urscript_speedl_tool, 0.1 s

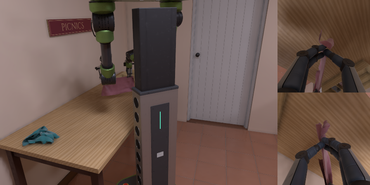R -111 510 1865, -5 99 12, 38 13 -92, 0, tips 0 -5 145, 12 2 146, -12 6 147. L -315 510 1775, -6 99 13, -44 -14 89, 0, tips 0 8 144, 12 -4 147, -12 -4 146. Base. Camera 726, -1 34 94, 100 3 0

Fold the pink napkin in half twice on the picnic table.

speedl(in_tool([0.005, -0.010, 0.008, 0.00, 0.00, 0.00]), a=5) # right
rq_move(255) # right
set_thumb([0.000, 0.000, 0.000]) # right
set_index([0.000, 0.000, 0.000]) # right
set_middle([0.000, 0.000, 0.000]) # right
speedl(in_tool([-0.006, 0.009, 0.007, 0.00, 0.00, 0.00]), a=5) # left
rq_move(255) # left
set_thumb([0.000, 0.000, 0.000]) # left
set_index([0.000, 0.000, 0.000]) # left
set_middle([0.000, 0.000, 0.000]) # left
set_base([-0.004, -0.005, 0.00])
